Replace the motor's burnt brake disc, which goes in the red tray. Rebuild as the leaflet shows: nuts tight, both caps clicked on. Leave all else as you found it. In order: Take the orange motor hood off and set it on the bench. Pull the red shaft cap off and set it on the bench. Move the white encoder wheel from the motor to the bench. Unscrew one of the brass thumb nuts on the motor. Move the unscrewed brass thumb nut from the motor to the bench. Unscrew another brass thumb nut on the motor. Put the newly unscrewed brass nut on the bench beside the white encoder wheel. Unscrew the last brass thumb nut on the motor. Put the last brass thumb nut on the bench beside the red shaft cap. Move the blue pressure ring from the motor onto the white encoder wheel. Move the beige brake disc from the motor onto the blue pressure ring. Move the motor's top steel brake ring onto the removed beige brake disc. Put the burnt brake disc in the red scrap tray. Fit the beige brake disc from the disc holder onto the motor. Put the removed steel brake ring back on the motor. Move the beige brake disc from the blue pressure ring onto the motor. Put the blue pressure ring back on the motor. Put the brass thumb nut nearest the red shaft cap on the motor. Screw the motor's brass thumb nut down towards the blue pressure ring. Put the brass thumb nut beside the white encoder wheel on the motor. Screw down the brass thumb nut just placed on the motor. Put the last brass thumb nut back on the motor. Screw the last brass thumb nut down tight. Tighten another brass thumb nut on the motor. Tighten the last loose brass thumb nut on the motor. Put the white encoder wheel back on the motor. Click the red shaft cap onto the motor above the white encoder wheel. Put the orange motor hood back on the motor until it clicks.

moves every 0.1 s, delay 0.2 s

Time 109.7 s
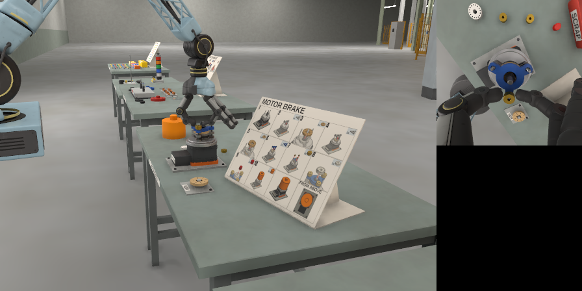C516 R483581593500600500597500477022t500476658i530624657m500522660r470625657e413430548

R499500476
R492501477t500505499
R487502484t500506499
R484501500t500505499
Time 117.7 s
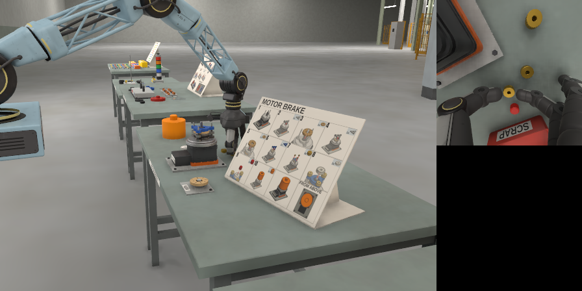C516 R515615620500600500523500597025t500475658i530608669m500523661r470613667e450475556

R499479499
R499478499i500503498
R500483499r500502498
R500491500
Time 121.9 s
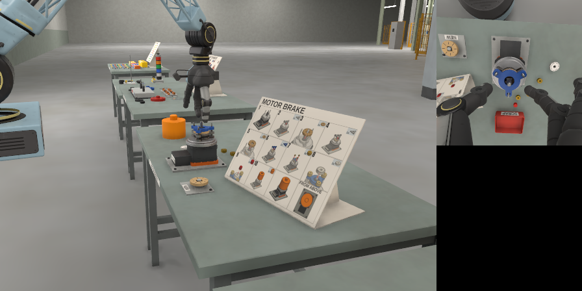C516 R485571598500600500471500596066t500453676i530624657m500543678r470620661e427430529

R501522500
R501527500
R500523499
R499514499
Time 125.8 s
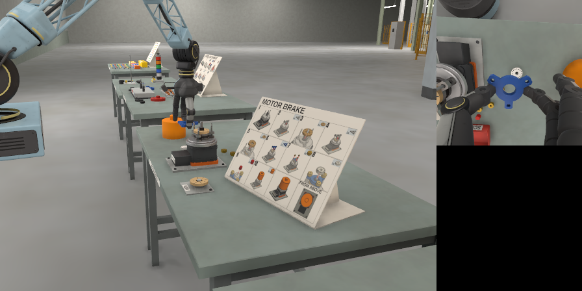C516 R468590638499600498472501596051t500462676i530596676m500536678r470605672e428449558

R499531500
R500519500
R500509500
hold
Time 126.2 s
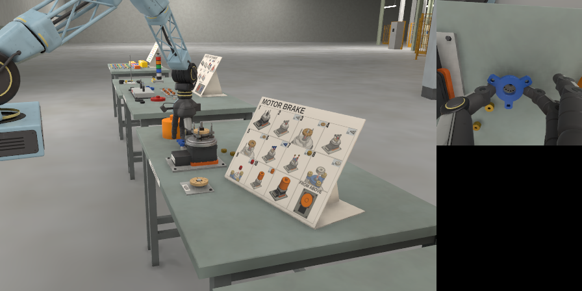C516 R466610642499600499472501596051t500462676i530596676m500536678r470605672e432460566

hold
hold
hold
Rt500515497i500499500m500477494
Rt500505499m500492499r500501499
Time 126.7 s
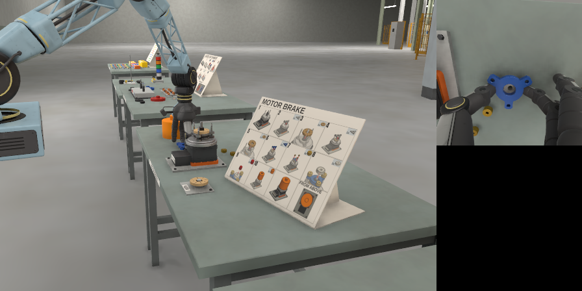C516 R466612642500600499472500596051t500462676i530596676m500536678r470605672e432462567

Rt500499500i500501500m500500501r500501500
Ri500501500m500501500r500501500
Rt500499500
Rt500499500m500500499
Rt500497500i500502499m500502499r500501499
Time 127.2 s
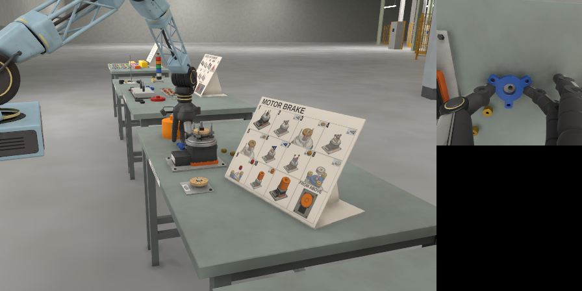C516 R466612642500600499472500596055t500460676i530596676m500539679r470605672e432462567

Rt500493500i500510494m500506500r500508495
Ri500516490m500506500r500508495
Ri500520487m500504500r500515490
Rt500498500i500518488r500509493
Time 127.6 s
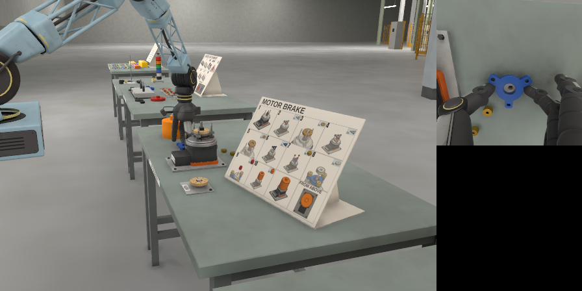C516 R466612642500600500472500596062t500456676i530602673m500542678r470606672e432462567

R500493499r500506495
R500481499i500507494r500505496
R501464497r500507494
R502450494
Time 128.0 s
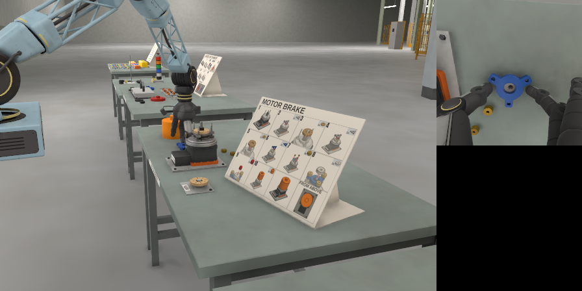C516 R467610642500600499472500596068t500453676i530622660m500545678r470613667e432461567

R506441488r500505496
R510438480500500500500i500501499
R515442469
R518450459r500505496
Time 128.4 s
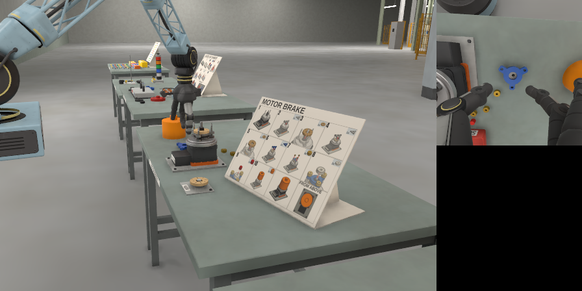C516 R468590639500600500471500596068t500453676i530624657m500545678r470617663e428450559

R523462451r500504496
R527473444
R527484442r500504496
R524494444
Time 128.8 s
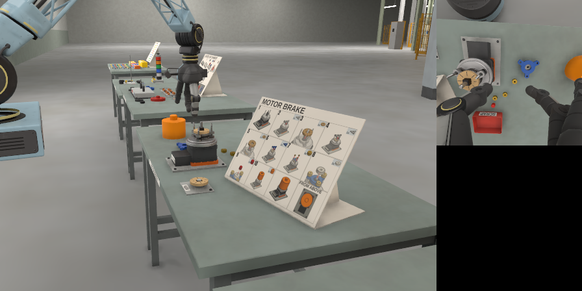C516 R476571621501600500471500596068t500453676i530625657m500545678r470621660e425435543

R518504455
R512511469
R506511484
R502506494
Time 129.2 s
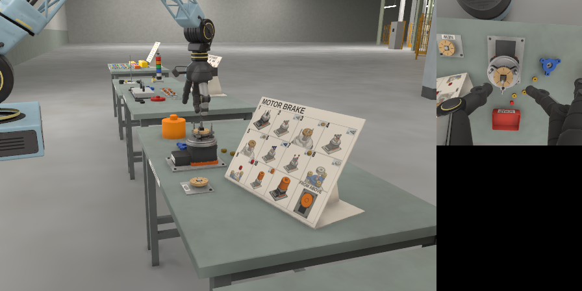C516 R484569600500600500472500596068t500453676i530625657m500545678r470621660e425430530

hold
hold
hold
R500509500r500505496
R500518500
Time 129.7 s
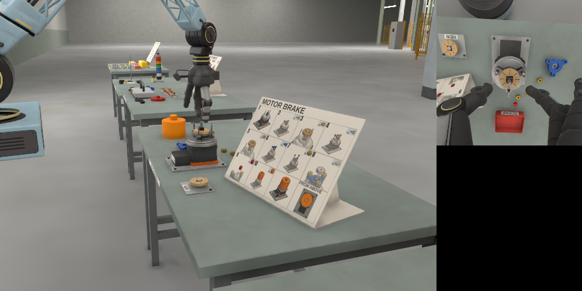C516 R485571598500600500471500596068t500453676i530625657m500545678r470621660e427430528

R500524500r500503497
R500523500
R500521500
R500518500
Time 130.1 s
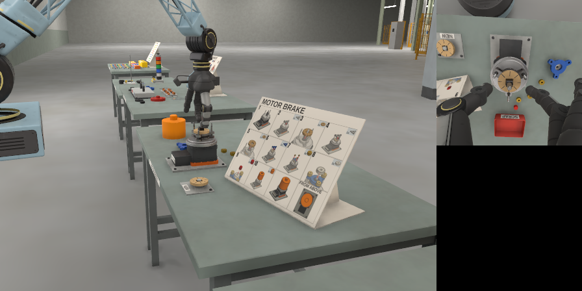C516 R485579598500600500472500596068t500453676i530625657m500545678r470625657e430434531

R500511500
hold
hold
hold
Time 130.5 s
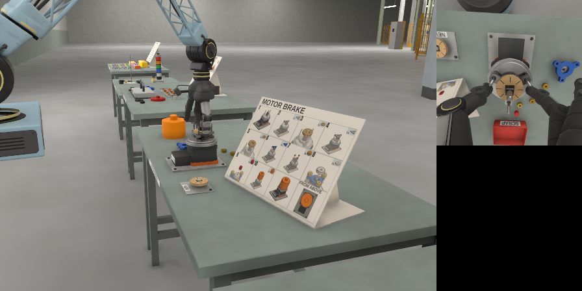C516 R485585598500600499472500596068t500453676i530625657m500545678r470625657e432436533

Rt500502500m500498500
R500500500t500505500m500495500
hold
Rt500505500m500495500
Rt500505500m500495500
Rt500505500m500495500
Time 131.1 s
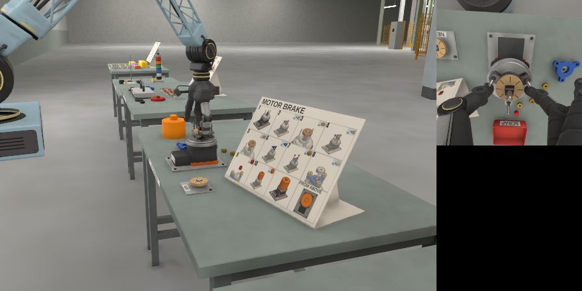C516 R485585598500600500472500596061t500457676i530625657m500541678r470625656e432436533

R500500500t500505500m500495500
Rt500503499i500499501m500494499r500499501
Rt500510498i500495505m500483496r500494506
Rt500518496i500493506m500472492r500493506
Rt500519495i500493506m500471491r500493506
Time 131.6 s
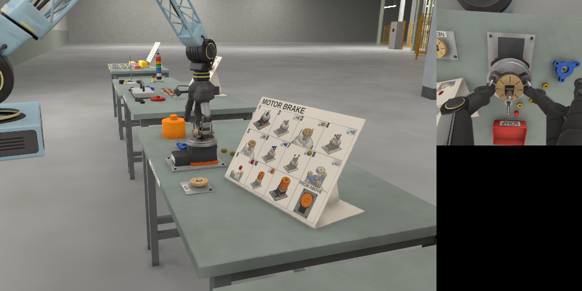C516 R485585598500600500472500596053t500461676i530624658m500537678r470624658e432436533

R500498500t500521495i500492506m500470491r500492506
R500491500i500492506r500492506
R499482499i500492506r500492506
R499476499i500492505r500492505
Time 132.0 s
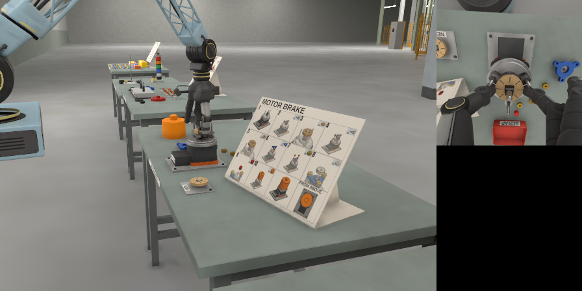C516 R485585598500600500472500596051t500462676i530615665m500536678r470615665e432436533

R499475498i500492505r500492505
R500476499
R500480500i500493504r500493504
R500488500
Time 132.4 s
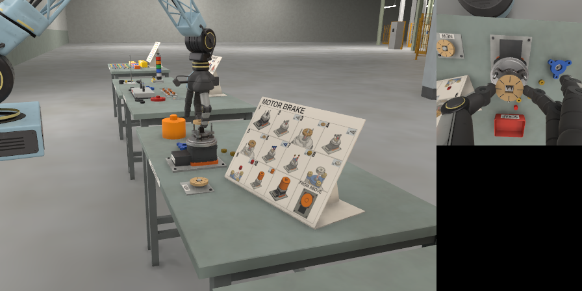C516 R485575598500600500471500596051t500462676i530606671m500536678r470606671e428432530

R500496500
Ri500497501r500497501
hold
R499499502i500497501r500497501
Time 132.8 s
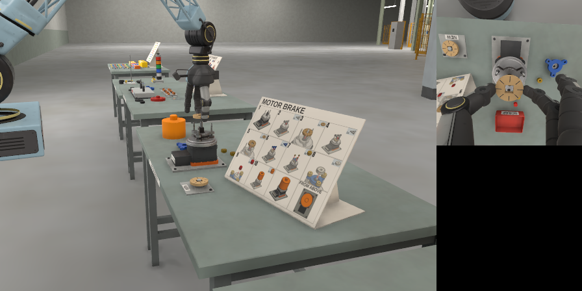C516 R485571598500600500472500596051t500462676i530599675m500536678r470599675e426430528

R495493511i500496501r500496501
R490487524
R483490543
R478500557
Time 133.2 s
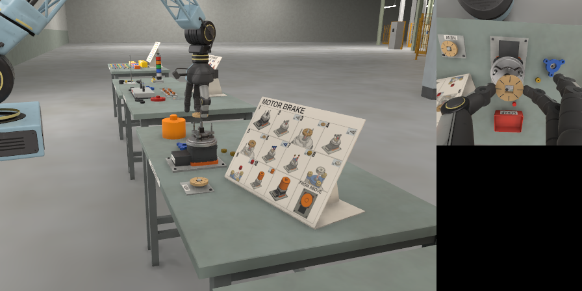C516 R484569600500600500472500596051t500462676i530595676m500536678r470595676e426430529

R476515562
R476526560
R478539553
R481549545
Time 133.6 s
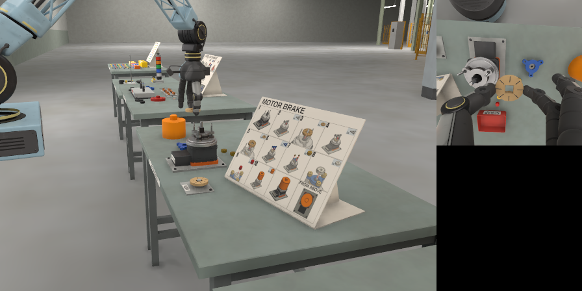C516 R474573626500600499472501596051t500462676i530594676m500536678r470594676e426437545

R486557533
R490560522
R495554512
R499543505
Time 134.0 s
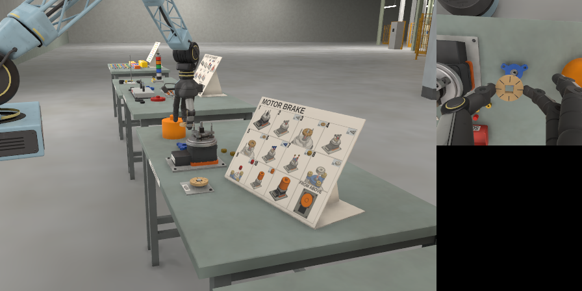C516 R468592640499600499472501596051t500462676i530594676m500536678r470594676e428448558

R501530501
R501520499
R500510498
R500503499
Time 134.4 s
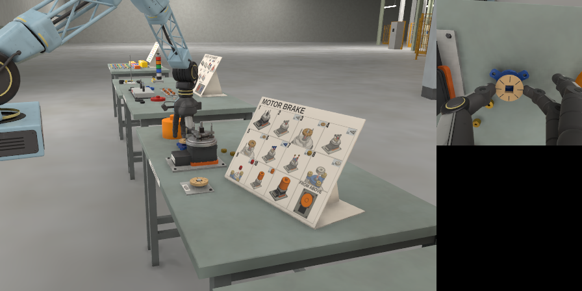C516 R468609643500600499472501596051t500462676i530594676m500536678r470594676e432461566

hold
hold
Rt500515496m500477494
R500499499t500505499m500492499
Rt500499500m500500501
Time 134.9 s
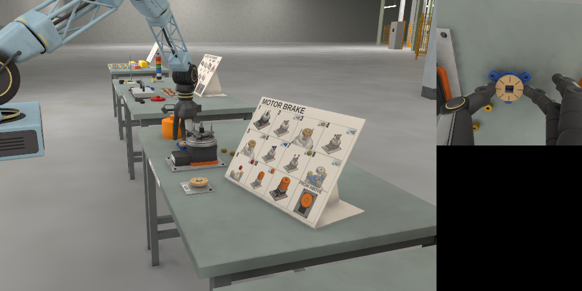C516 R468610643500600500472500596051t500462676i530594676m500536678r470594676e432461566

R500499499m500501500
Rt500499500
Rt500499500m500500499
Rt500497500i500502499m500502499r500502499
